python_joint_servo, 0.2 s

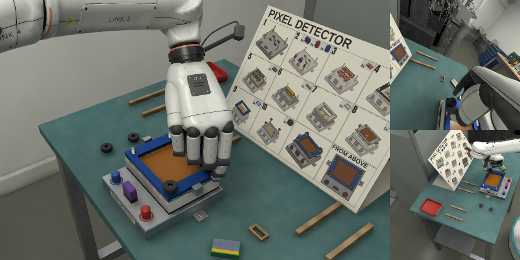R joints 3 16 89 -70 118 85, 544 -148 95, 0 0 -100, -57 -82 0, 23, tips 21 36 177, 22 98 178, 9 61 106, -14 57 94, -30 56 84. Torso joints 355. Base. Camera 68 -517 611, 61 52 -59, 64 -77 -2
arm.servo_j([0.052, 0.280, 1.549, -1.230, 2.060, 1.478])
arm.gripper.move(0.023)
arm.move_thumb(0.021, 0.036, 0.177)
arm.move_index(0.022, 0.098, 0.178)
arm.move_middle(0.009, 0.061, 0.106)
arm.move_ring(-0.014, 0.057, 0.094)
arm.move_little(-0.030, 0.056, 0.084)
torso.move(0.355)
base.move(0.000, 0.000, 0.000)

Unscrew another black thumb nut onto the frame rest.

arm.servo_j([0.053, 0.280, 1.553, -1.227, 2.054, 1.481])
arm.move_index(0.022, 0.096, 0.178)
arm.move_middle(0.009, 0.062, 0.105)
arm.move_ring(-0.014, 0.057, 0.093)
